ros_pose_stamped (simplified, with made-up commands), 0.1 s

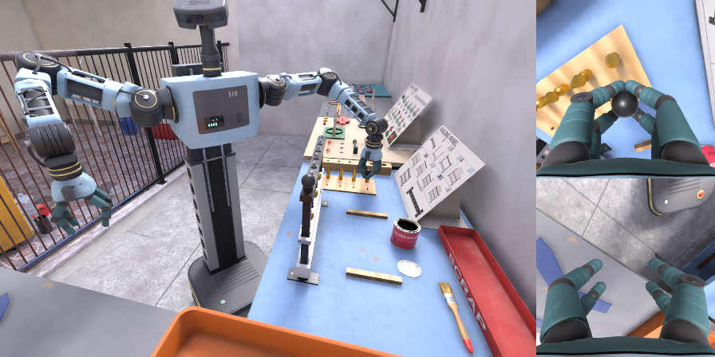R 272 -458 222, 0 0 -100, 18 98 0, 59, tips 19 -38 131, 19 37 131, -19 37 131, -19 -37 131. L 322 570 72, 0 0 -100, 97 23 0, 0, tips 19 6 131, 19 -8 130, -19 -6 130, -19 8 130. Base. Camera 970 -341 618, -76 45 -47, 53 85 -3
right_pose: {position: {x: 0.2717, y: -0.4578, z: 0.2223}, orientation: {x: -0.091, y: -0.996, z: -0.002, w: 0.001}}
right_gripper: {position: 0.0590}
right_thumb: {thumb_x: 0.0186, thumb_y: -0.0378, thumb_z: 0.1314}
right_index: {index_x: 0.0186, index_y: 0.0374, index_z: 0.1313}
right_middle: {middle_x: -0.0186, middle_y: 0.0374, middle_z: 0.1313}
right_ring: {ring_x: -0.0186, ring_y: -0.0375, ring_z: 0.1313}
left_pose: {position: {x: 0.3215, y: 0.5704, z: 0.0720}, orientation: {x: -0.621, y: -0.784, z: 0.001, w: 0.002}}
left_gripper: {position: 0.0000}
left_thumb: {thumb_x: 0.0189, thumb_y: 0.0062, thumb_z: 0.1308}
left_index: {index_x: 0.0186, index_y: -0.0080, index_z: 0.1303}
left_middle: {middle_x: -0.0186, middle_y: -0.0062, middle_z: 0.1301}
left_ring: {ring_x: -0.0186, ring_y: 0.0085, ring_z: 0.1297}
base: {forward: 0.0000, left: 0.0000, turn_left: 0.000}

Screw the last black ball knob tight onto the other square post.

right_pose: {position: {x: 0.2717, y: -0.4579, z: 0.2222}, orientation: {x: -0.091, y: -0.996, z: -0.002, w: 0.000}}
right_gripper: {position: 0.0592}
right_thumb: {thumb_x: 0.0186, thumb_y: -0.0380, thumb_z: 0.1314}
right_index: {index_x: 0.0186, index_y: 0.0378, index_z: 0.1313}
right_middle: {middle_x: -0.0186, middle_y: 0.0378, middle_z: 0.1313}
right_ring: {ring_x: -0.0186, ring_y: -0.0378, ring_z: 0.1313}
left_pose: {position: {x: 0.3212, y: 0.5699, z: 0.0813}, orientation: {x: -0.621, y: -0.784, z: 0.001, w: 0.002}}
left_thumb: {thumb_x: 0.0189, thumb_y: 0.0053, thumb_z: 0.1304}
left_index: {index_x: 0.0186, index_y: -0.0081, index_z: 0.1304}
left_middle: {middle_x: -0.0186, middle_y: -0.0067, middle_z: 0.1307}
left_ring: {ring_x: -0.0186, ring_y: 0.0085, ring_z: 0.1307}
base: {forward: 0.0000, left: 0.0000, turn_left: 0.001}
